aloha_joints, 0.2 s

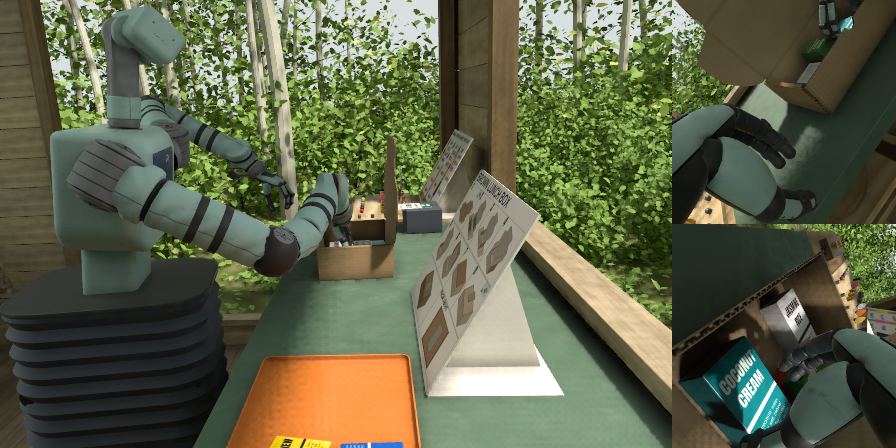R joints 64 12 -49 82 73 -78 -1, 497 123 49, 26 -2 -97, 9 100 0, 63, tips 13 2 105, 18 77 105, 3 77 106. L joints 89 133 -115 127 139 -21 -47, 331 439 112, 16 -7 -98, -89 42 -17, 32, tips 13 -17 105, 17 -62 106, 4 -62 105. Torso joints 248. Base. Camera 363 -1159 434, 8 97 -24, 99 -10 -6
[1.555, 2.313, -2.000, 2.220, 2.425, -0.372, -0.820, 0.40, 0.013, -0.017, 0.105, 0.017, -0.062, 0.106, 0.004, -0.062, 0.105, 1.113, 0.202, -0.853, 1.440, 1.275, -1.359, -0.011, 0.78, 0.013, 0.002, 0.105, 0.018, 0.077, 0.105, 0.003, 0.077, 0.106, 0.248, 0.000, 0.000, 0.000]

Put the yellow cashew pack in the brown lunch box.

[1.556, 2.314, -2.000, 2.220, 2.425, -0.372, -0.821, 0.40, 0.012, -0.018, 0.104, 0.017, -0.062, 0.106, 0.004, -0.062, 0.106, 1.189, 0.227, -0.826, 1.492, 1.359, -1.454, 0.078, 0.78, 0.013, 0.002, 0.105, 0.018, 0.077, 0.105, 0.003, 0.077, 0.106, 0.248, 0.000, 0.000, 0.000]
